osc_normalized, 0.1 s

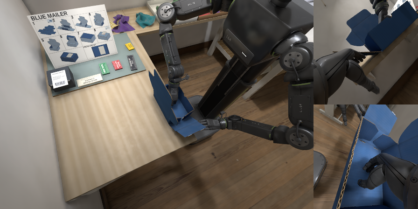R 393 -11 800, -7 -17 -98, 38 91 -19, 31, tips 13 17 104, 17 61 106, 3 61 105, -11 62 102, -23 63 92. L 321 199 777, 64 -23 -74, -69 25 -68, 81, tips 13 11 103, 18 -90 104, 4 -88 106, -11 -90 102, -24 -88 86. Base. Camera 752 354 1597, -28 -41 -87, -90 42 9

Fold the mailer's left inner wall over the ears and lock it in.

[0.000, 0.002, 0.000, 0.000, 0.000, 0.000, 0.03, 0.000, 0.000, 0.000, 0.006, -0.001, -0.005, 0.000, 0.000, 0.000, 0.000, 0.000, 0.000, 0.000, 0.000, 0.000, 0.010, -0.033, 0.057, 0.041, 0.066, -0.099, -1.00, 0.000, 0.000, 0.000, 0.000, 0.000, 0.000, -0.005, -0.008, -0.001, 0.000, 0.000, 0.000, 0.000, 0.000, 0.000, 0.000, 0.000, 0.000]
